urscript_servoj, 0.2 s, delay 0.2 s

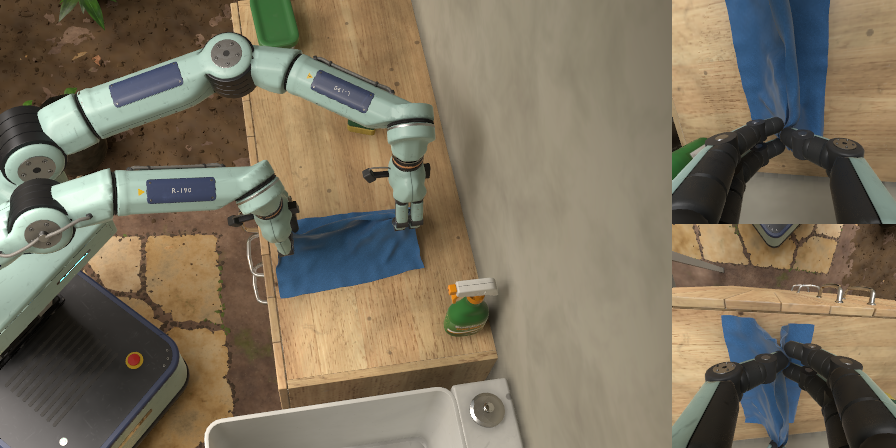R joints -65 88 -35 38 -126 -77 112, 481 447 918, 3 22 -98, -71 69 13, 0, tips 0 -6 173, 15 9 176, -15 9 176. L joints 60 64 73 55 -103 101 -85, 650 623 918, 11 -11 -99, -70 70 -16, 0, tips 0 7 173, 15 -9 176, -15 -9 176. Torso joints 528. Camera 1002 -119 2509, -25 36 -90, 81 59 1
servoj([-1.1425, 1.5309, -0.6034, 0.6639, -2.1907, -1.3498, 1.9502]) # right
rq_move(255) # right
set_thumb([0.000, -0.006, 0.173]) # right
set_index([0.015, 0.009, 0.176]) # right
set_middle([-0.015, 0.009, 0.176]) # right
servoj([1.0484, 1.1103, 1.2714, 0.9620, -1.7926, 1.7572, -1.4843]) # left
rq_move(255) # left
set_thumb([0.000, 0.007, 0.173]) # left
set_index([0.015, -0.009, 0.176]) # left
set_middle([-0.015, -0.009, 0.176]) # left
set_torso([0.528])

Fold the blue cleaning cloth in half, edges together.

servoj([-1.2234, 1.3959, -0.5564, 0.8379, -2.1219, -1.1776, 1.8324]) # right
set_thumb([0.000, 0.014, 0.162]) # right
set_index([0.015, -0.010, 0.167]) # right
set_middle([-0.015, -0.009, 0.168]) # right
servoj([1.2320, 1.0681, 1.4416, 0.9311, -1.6482, 1.8004, -1.6769]) # left
set_thumb([0.000, -0.013, 0.162]) # left
set_index([0.015, 0.008, 0.168]) # left
set_middle([-0.015, 0.008, 0.168]) # left
